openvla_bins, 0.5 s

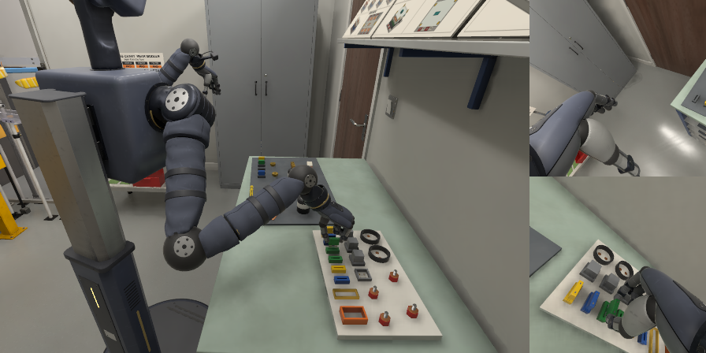R 198 175 769, 0 89 45, 100 1 -2, 14, tips 15 26 124, 15 64 125, 6 45 63, -10 42 56, -22 41 51. L -246 -380 1259, 0 89 45, -39 42 -82, 96, tips 15 12 123, 21 -106 124, 4 -106 125, -13 -107 122, -28 -104 102. Base. Camera 572, 0 -89 -45

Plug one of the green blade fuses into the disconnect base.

128 134 131 130 128 128 0 128 128 128 128 128 128 128 128 128 128 128 128 128 128 128 128 128 128 128 128 128 255 128 128 128 128 128 128 128 128 128 128 128 128 128 128 128 128 128 128
